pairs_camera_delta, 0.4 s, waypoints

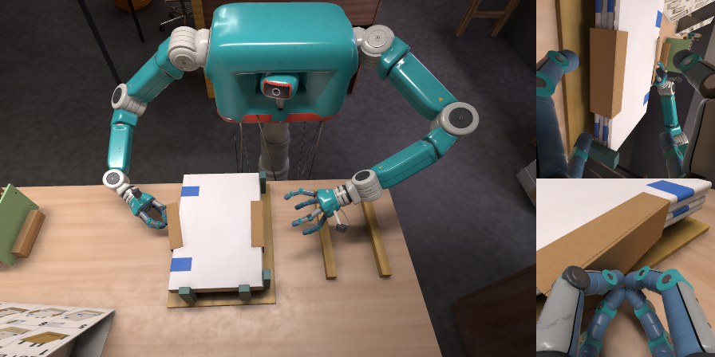R -337 147 983, 76 65 -7, -60 74 30, 6, tips 0 -11 120, 8 0 119, 0 8 120, -9 0 119. L 85 106 890, -88 40 26, -15 28 -95, 106, tips 0 60 123, 59 0 123, 0 -60 123, -60 0 123. Base. Camera 955, 2 -57 -82

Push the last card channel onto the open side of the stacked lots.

R: position x=+26 y=-4 z=+3 rotation rx=+0.1 ry=+0.1 rz=+0.1 grip=+13 thumb thumb_x=+0 thumb_y=-5 thumb_z=+3 index index_x=+8 index_y=+0 index_z=+4 middle middle_x=+0 middle_y=+8 middle_z=+4 ring ring_x=-7 ring_y=+0 ring_z=+4 | L: position x=+0 y=+0 z=+0 grip=+1 thumb thumb_x=+0 thumb_y=+0 thumb_z=+0 index index_x=+1 index_y=+0 index_z=+0 middle middle_x=+0 middle_y=-1 middle_z=+0 ring ring_x=+0 ring_y=+0 ring_z=+0 | base forward=+0 left=+0 turn_left=+0.0
